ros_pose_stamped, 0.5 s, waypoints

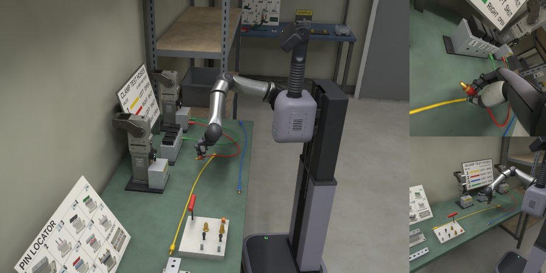R 457 12 919, 1 0 -100, 35 -94 1, 10, tips 12 26 105, 21 47 105, 6 49 105, -9 36 47. Base. Camera 548 1599 1893, -6 -88 -48, -100 6 1
pose: {position: {x: 0.4573, y: 0.0123, z: 0.9187}, orientation: {x: 0.984, y: 0.178, z: 0.004, w: 0.002}}
gripper: {position: 0.0096}
thumb: {thumb_x: 0.0118, thumb_y: 0.0257, thumb_z: 0.1049}
index: {index_x: 0.0210, index_y: 0.0474, index_z: 0.1052}
middle: {middle_x: 0.0059, middle_y: 0.0485, middle_z: 0.1053}
ring: {ring_x: -0.0085, ring_y: 0.0357, ring_z: 0.0467}
base: {forward: 0.0000, left: 0.0000, turn_left: 0.000}

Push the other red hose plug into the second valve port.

pose: {position: {x: 0.4571, y: -0.0965, z: 0.9082}, orientation: {x: 0.995, y: -0.103, z: 0.002, w: 0.002}}
gripper: {position: 0.0000}
thumb: {thumb_x: 0.0160, thumb_y: 0.0498, thumb_z: 0.0958}
index: {index_x: 0.0181, index_y: 0.0366, index_z: 0.1010}
middle: {middle_x: 0.0042, middle_y: 0.0384, middle_z: 0.1001}
ring: {ring_x: -0.0085, ring_y: 0.0358, ring_z: 0.0466}
base: {forward: 0.0001, left: 0.0000, turn_left: 0.000}
